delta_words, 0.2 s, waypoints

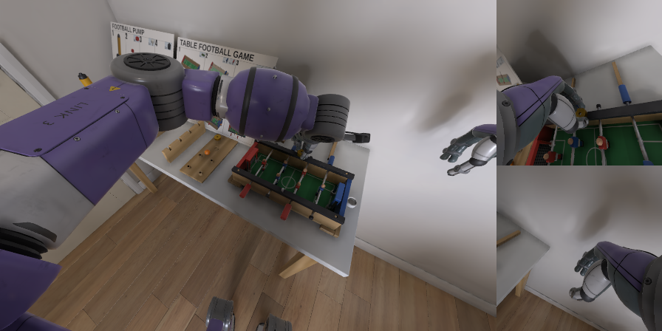R 489 307 250, 0 100 0, 50 0 87, 34, tips 15 22 124, 23 72 126, 6 72 126, -10 40 66. L 167 376 351, 0 100 1, -13 0 -99, 16, tips 18 -31 124, 24 -63 125, 6 -63 124, -10 -40 63. Base. Head 14 52. Camera 1237, 0 78 62, 100 0 0

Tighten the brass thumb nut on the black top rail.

R down 1 tipaway 0 close 1t500501500i500500499m500500499r500500499 L away 2 tipnear 1 cw 29 close 15t501469487i497516495m500514494r500500498 B500500500
